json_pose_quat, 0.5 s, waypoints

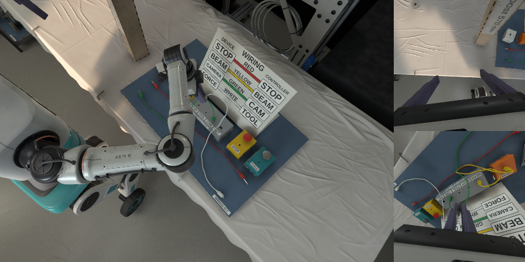R 531 -377 200, 19 -29 -94, 84 55 0, 13. L 408 336 366, 29 0 -96, 0 -100 0, 128. Base. Camera 153 -604 976, 30 20 -93, 56 -83 0
{"right": {"position": [0.531, -0.377, 0.200], "rotation": [0.152, 0.468, 0.867, -0.083], "gripper": 0.013}, "left": {"position": [0.408, 0.336, 0.366], "rotation": [0.000, -0.989, 0.000, -0.148], "gripper": 0.128}, "base": [0.000, 0.000, 0.000]}

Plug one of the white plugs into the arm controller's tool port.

{"right": {"position": [0.532, -0.386, 0.125], "rotation": [0.259, 0.389, 0.877, -0.114], "gripper": 0.000}, "left": {"position": [0.408, 0.336, 0.365]}}
